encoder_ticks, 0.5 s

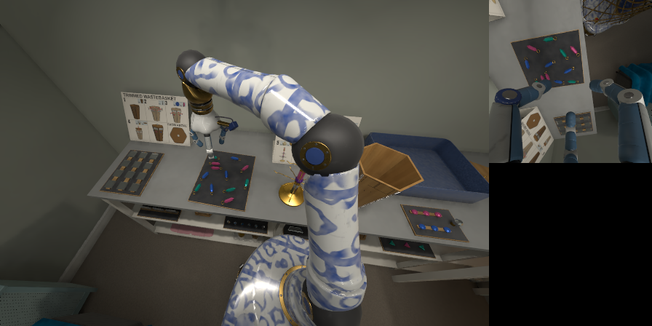R joints -31 30 41 69 -19 87 -81, 343 420 1193, 0 0 -100, -86 50 0, 67, tips 0 -41 147, 36 21 146, -36 21 146. Torso joints 590. Base. Head 20 52. Camera 11 177 1607, 58 21 -79, 34 -94 0
1693,2394,2510,2833,1830,3038,1126,67,0,-41,147,36,21,146,-36,21,146,590,0,0,2048,2275,2640

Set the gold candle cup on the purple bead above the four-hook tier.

1693,2394,2511,2834,1830,3037,1126,67,0,-42,147,36,21,146,-36,21,146,590,-16,-126,1953,2275,2640
